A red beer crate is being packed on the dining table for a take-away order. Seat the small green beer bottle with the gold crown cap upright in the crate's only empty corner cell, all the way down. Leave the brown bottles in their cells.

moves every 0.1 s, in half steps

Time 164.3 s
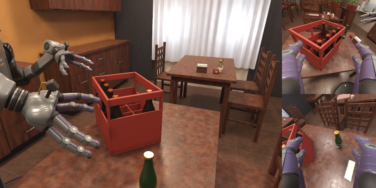C523 R464574370582551527515526405151t522413676i522587676m478587676r478413676e344622362 L413572517576537446445492417151t522588676i522412676m478412676r478588676e282607585

Rt500501500i500499500m500499500r500501500
R504502500500502502500t500503501i500496502m500496502r500504502
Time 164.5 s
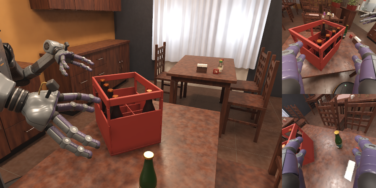C523 R464574370581551527515526405151t522413676i522587676m478587676r478413676e344622362 L413572517576537446445492417151t522588676i522412676m478412676r478588676e282607585

R510504499502502504500t500509503i500487504m500487504r500513504
R522508500505504510500t500504500i500496500m500496500r500504500
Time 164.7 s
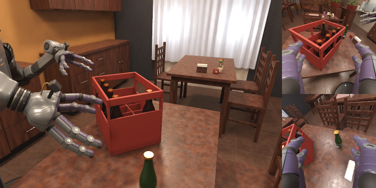C523 R465574370581553526513527405142t522419678i522580679m478580679r478420679e345622361 L413572517576537446445492417151t522588676i522412676m478412676r478588676e282607585

R536512500508508515500t500502499i500499498m500499498r500501498
R548518501508510521500t500507498i500495497m500495497r500505497
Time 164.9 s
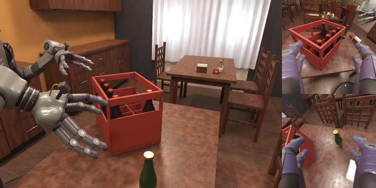C523 R469576370579556526510530405142t522419677i522580677m478580677r478420677e348619358 L413572517576537446445492417151t522588676i522412676m478412676r478588676e282607585

R554522501511512527500t500504500i500499500m500499500r500501500
R556522500513514529500t500511502i500484503m500484503r500516503
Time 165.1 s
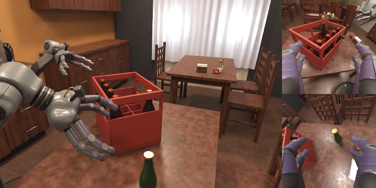C523 R476579370572565525500536407133t522424677i522577677m478577677r478423677e354614353 L413572517576537446445492417151t522588676i522412676m478412676r478588676e282607585

R556520500513514529500t500503499i500495499m500495499r500505499
R554518501513514529500t500507498i500493498m500493498r500507498
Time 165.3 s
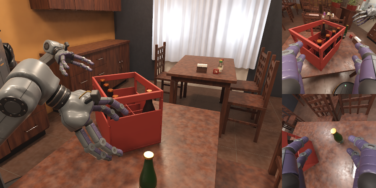C523 R481581370567570525493539408120t522429677i522568678m478568678r478432678e361608348 L413572517576537446445492417151t522588676i522412676m478412676r478588676e282608585

R552518499513514529500t500505499i500495498m500495498r500505498
R550518499511514527500t500507500i500490499m500490499r500510499e558450480
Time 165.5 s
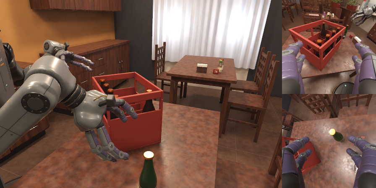C523 R488584370558578525481543412113t522433676i522565676m478565676r478435676e367602345 L413572517576537446445492417151t522588676i522412676m478412676r478588676e282608585

R548518501511514527500t500508500i500488500m500488500r500512500
R546516501513514529500t500508500i500488500m500488500r500512500
